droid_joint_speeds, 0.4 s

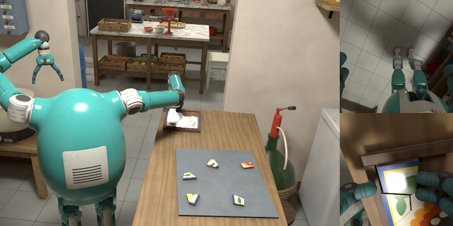R joints 39 72 -19 60 72 -94 109, 431 -617 27, -2 0 -100, -51 -86 1, 46, tips 0 -32 130, 12 31 130, -12 31 131. L joints 100 52 -50 96 -75 115 -18, 420 128 314, 0 0 -100, 0 -100 0, 126, tips 0 75 145, 12 -74 147, -12 -74 147. Torso joints 485. Base. Camera -1354 58 993, 83 -31 -46, -32 -94 4

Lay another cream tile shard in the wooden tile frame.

[-0.56, 0.26, 0.41, 0.38, 0.40, 0.10, -0.08, 0.63, 0.000, 0.000, 0.000, 0.000, 0.000, 0.000, 0.000, 0.000, 0.000, 0.00, 0.00, 0.00, 0.00, 0.00, 0.00, 0.01, 0.00, 0.000, 0.000, 0.000, 0.000, 0.000, 0.000, 0.000, 0.000, 0.000, 0.000, 0.000, 0.000, 0.000]
